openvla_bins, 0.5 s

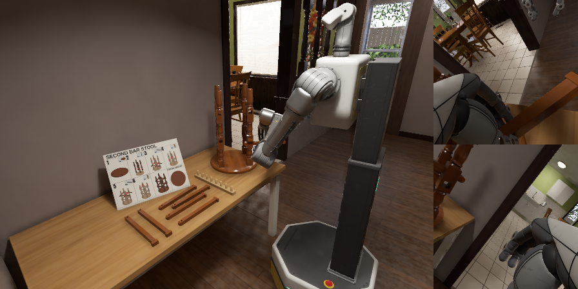R 534 -129 1822, -23 79 56, -75 -51 42, 44, tips 14 21 134, 25 81 136, 6 81 135, -11 82 131. L 309 -20 1613, 5 92 40, 1 40 -92, 14, tips 16 -35 134, 24 -66 135, 6 -66 135, -11 -65 131. Base. Camera 1411, -4 -92 -39

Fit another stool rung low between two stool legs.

128 128 128 128 128 128 109 128 128 128 128 128 128 128 128 128 128 128 128 118 130 128 128 128 128 1 128 128 128 128 128 128 128 128 128 128 128 128 128 128 128
